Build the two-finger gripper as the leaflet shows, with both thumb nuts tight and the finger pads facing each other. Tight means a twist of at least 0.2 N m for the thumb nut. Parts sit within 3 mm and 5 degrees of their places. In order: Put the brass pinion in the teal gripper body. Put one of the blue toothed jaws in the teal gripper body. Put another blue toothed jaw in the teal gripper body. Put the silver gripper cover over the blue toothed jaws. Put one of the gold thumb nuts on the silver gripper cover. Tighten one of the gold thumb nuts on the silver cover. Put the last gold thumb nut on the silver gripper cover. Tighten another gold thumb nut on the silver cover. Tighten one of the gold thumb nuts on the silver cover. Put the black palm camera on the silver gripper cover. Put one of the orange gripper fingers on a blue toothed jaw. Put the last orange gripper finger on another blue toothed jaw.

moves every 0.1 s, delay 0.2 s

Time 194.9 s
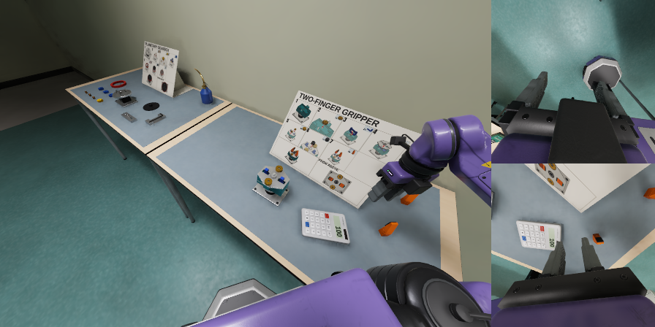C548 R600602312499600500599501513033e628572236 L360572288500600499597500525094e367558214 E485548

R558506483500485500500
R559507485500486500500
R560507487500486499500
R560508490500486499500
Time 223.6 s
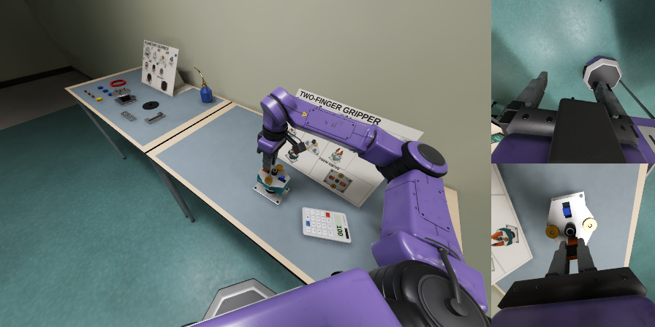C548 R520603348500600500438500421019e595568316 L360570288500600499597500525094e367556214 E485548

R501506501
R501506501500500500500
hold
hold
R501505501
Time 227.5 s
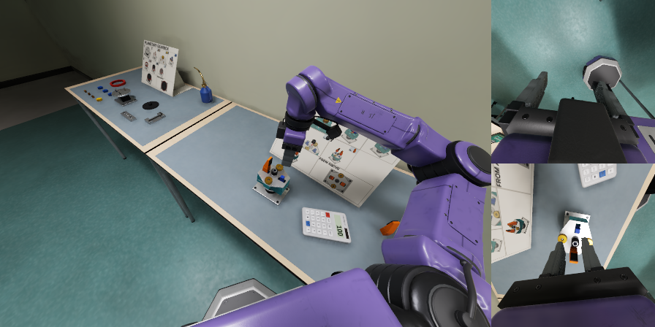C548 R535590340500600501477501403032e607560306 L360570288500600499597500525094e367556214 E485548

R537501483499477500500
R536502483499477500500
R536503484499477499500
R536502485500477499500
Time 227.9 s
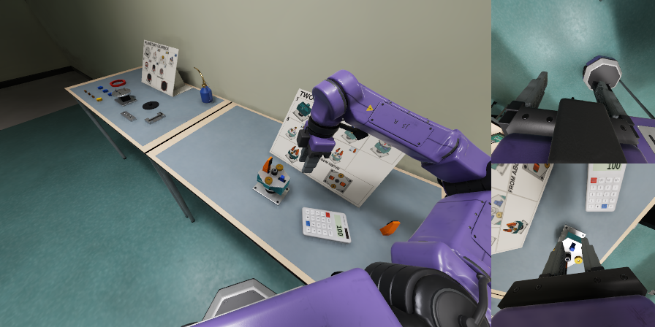C548 R546590335500600501501501400032e615561297 L360570288500600499597500525094e367556214 E485548

R536504486500477499500
R535504486500477500500
R536506487500477500500
R536507487500477499500
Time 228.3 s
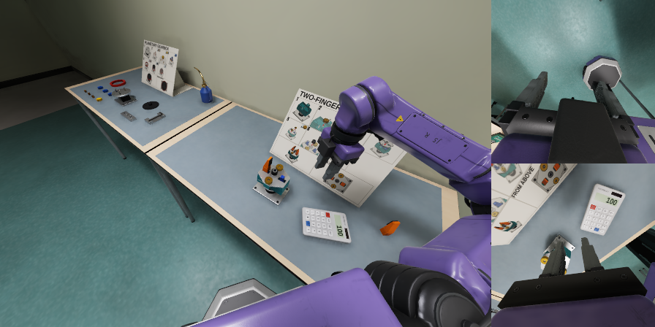C548 R559591329500600501532501405032e624566282 L360570288500600499597500525094e367556214 E485548

R537507487500477499500
R536507486500477499500
R536508485499477499500
R535510484499477499500
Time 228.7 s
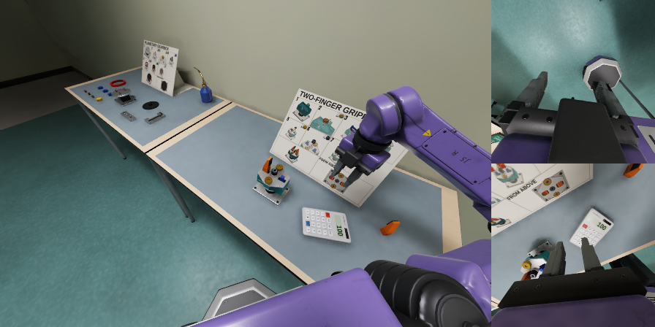C548 R570593325500600501554501416032e627570272 L360570288500600499597500525094e367556214 E485548

R535512483500476499500e504506456
R535514483500476500500
R535516482500477500500
R535518482500477500500
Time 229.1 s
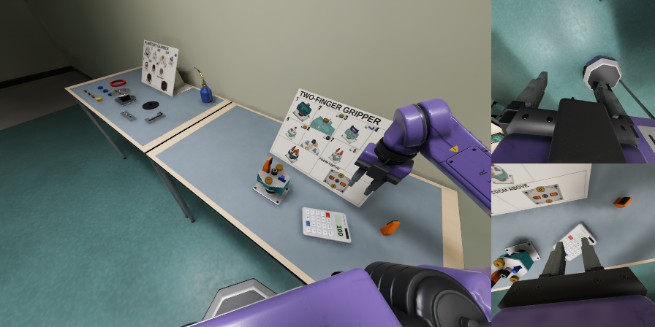C548 R584597318500600501578501437032e630574254 L360569288500600499597500525094e367555214 E485548

R534519482500477499500
R534520482500477499500
R534521482500477499500
R535522482500477500500
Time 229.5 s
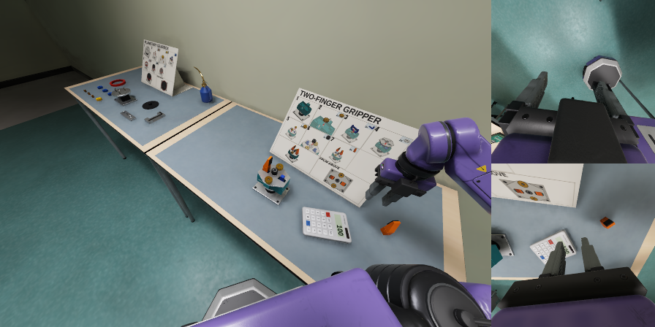C548 R596603312500600501592501460032e628575238 L360569288500600499597500525094e367555214 E485548

R535523482500477500500
R534522483500477500500
R529520486500480499500
R523516489500485499500
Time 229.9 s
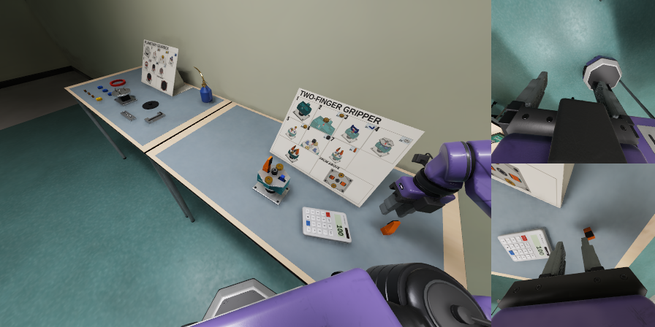C548 R608611305499600501599501487032e623575225 L360569288500600499597500525094e367555214 E485548

R514510494500492499500
R506504497500496500500
hold
hold
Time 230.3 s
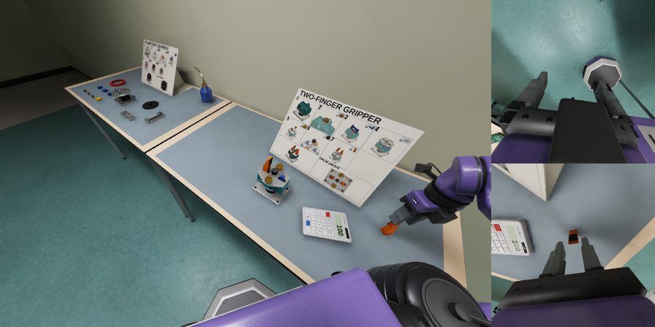C548 R614616302500600500600500501032e621574220 L360569288500600499597500525094e367555214 E485548

hold
R500504500
R500509500500501500500
R500515500
R500520500
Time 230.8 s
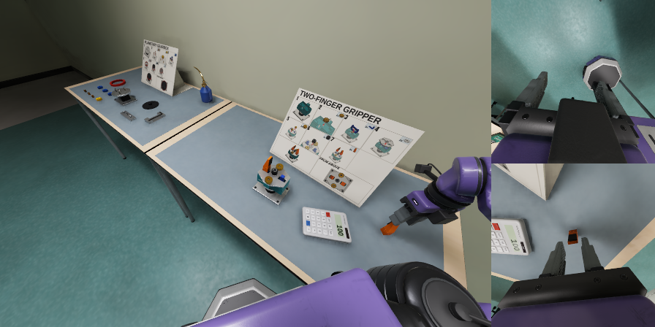C548 R614616302499600500600501501032e621574220 L360569288500600499597500525094e367555214 E485548

R500522500500501500500
R500522500
R500518500
R500515500500501500500
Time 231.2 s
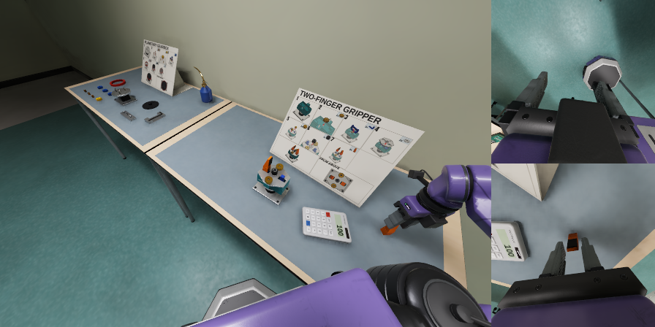C548 R614624302499600500600501500032e621577219 L360569288500600499597500525094e367555214 E485548

hold
R500504501
hold
hold
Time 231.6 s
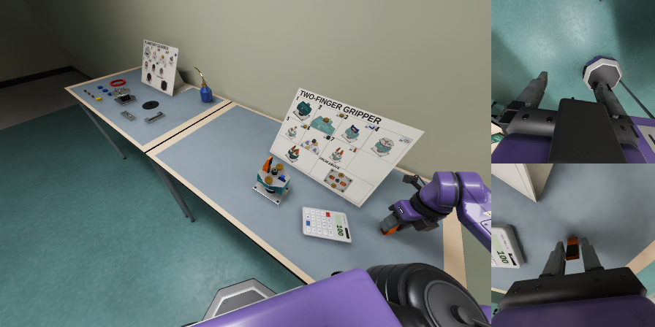C548 R614628302499600500600501499032e620578219 L360569288500600499597500525094e367555214 E485548

hold
R500500499
R499500499500500500468
hold
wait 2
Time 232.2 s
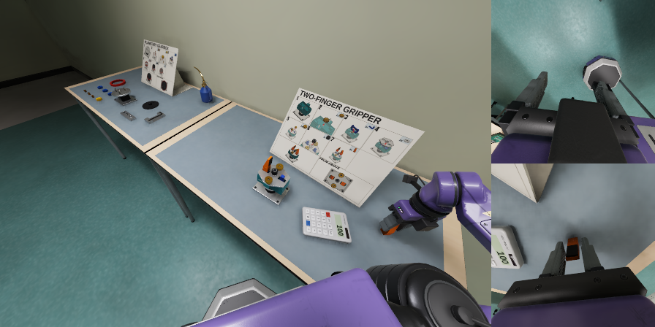C548 R614628302499600500600501499021e620578219 L360569288500600499597500525094e367555214 E485548

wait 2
R500490500500499500500
R498480500
R495466501500496500500
R490458502500494500500
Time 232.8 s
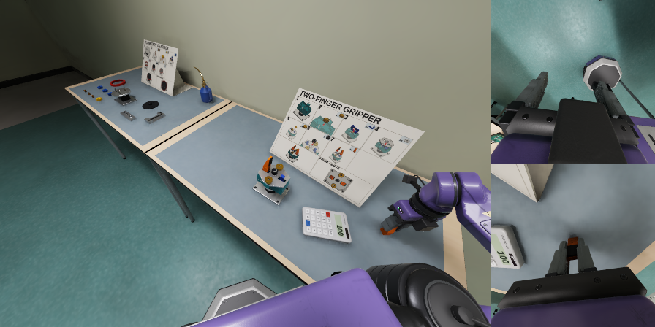C548 R614626302499600500600501500020e620578219 L360569288500600499597500525094e367555214 E485548

R483455506500490500500
R475457511500488500500
R469462516499486500500
R464466520499485500500
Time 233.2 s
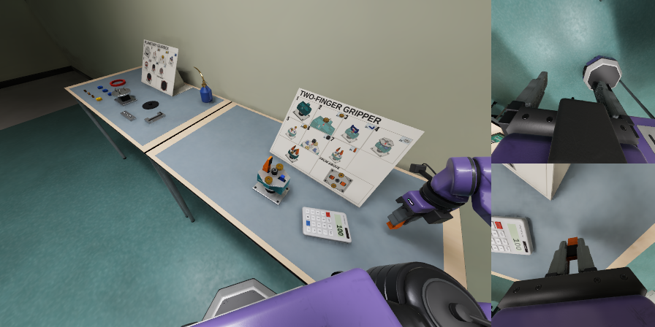C548 R611614303500600501600500506020e622574221 L360569288500600499597500525094e367555215 E485548

R461471522500484500500
R458476521500484501500
R456480521500484501500
R456483521500485501500
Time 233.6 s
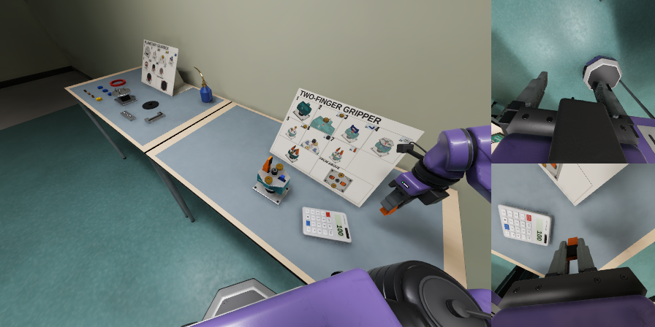C548 R598601310500600500597500525020e628569238 L360569288500600499597500525094e367555214 E485548

R455486522500486500500
R455489523500486500500
R453491523500486500500
R452493523500486501500
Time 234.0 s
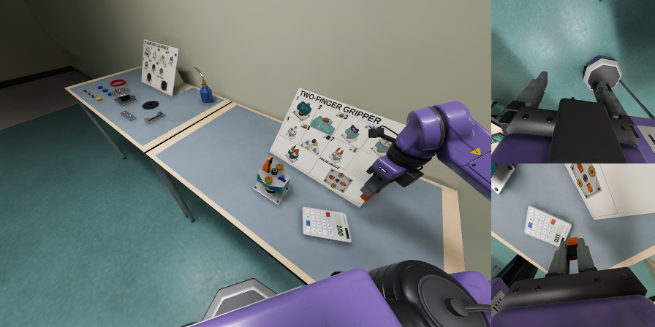C548 R582595317500600500591500542020e630568257 L360569288500600499597500525094e367555214 E485548

R452495523500487501500
R452497522501487501500
R451498522501488501500
R450498520501488501500
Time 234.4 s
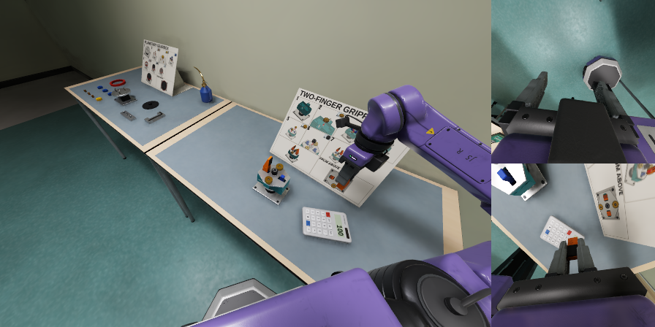C548 R566592325500600499582500557020e625567279 L360569288500600499597500525094e367555214 E485548

R449499519500488500500
R449499518500488500500
R449500517500489500500
R451499516501489501500
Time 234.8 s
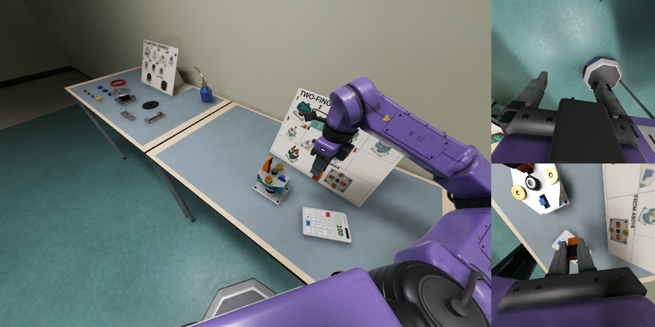C548 R549592332500600499573500568020e616567297 L360569288500600499597500525094e367555214 E485548

R458499513501491501500
R469499510501493501500
R482499506
hold
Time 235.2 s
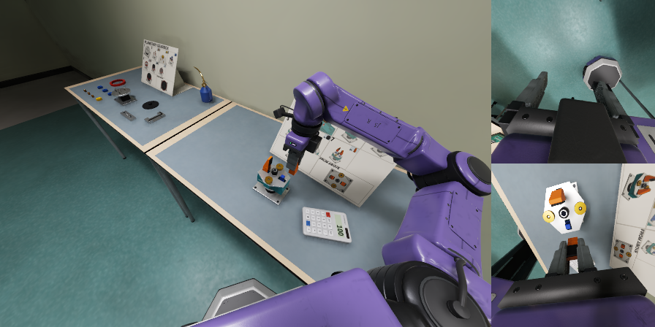C548 R533592337500600499564500577020e605565309 L360569288500600499597500525094e367555214 E485548

hold
hold
hold
R500503500
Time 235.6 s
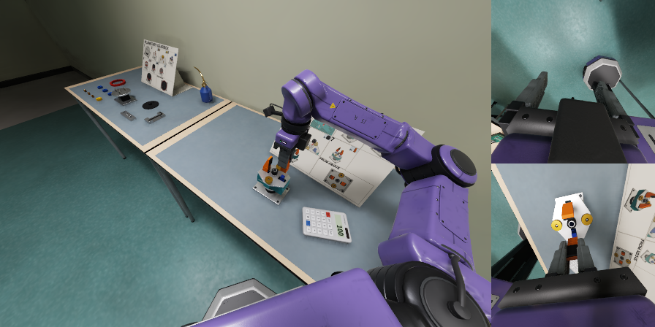C548 R529591339499600500562500578020e603565310 L360569288500600499597500525094e367555214 E485548

R501505500
R501509500e501508500
R501512501
R501514501
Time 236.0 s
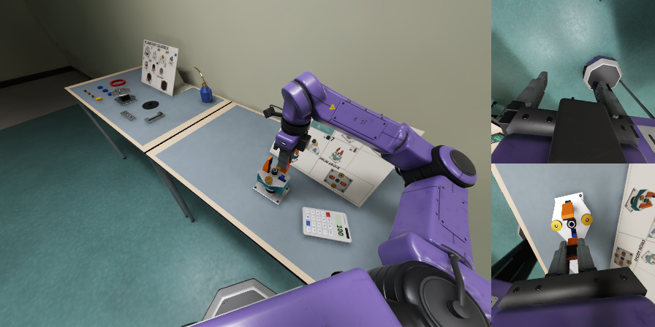C548 R530593339499600500562500578020e603566310 L360569288500600499597500525094e367555214 E485548

R501514501
R501512500
R501509500
R501505500
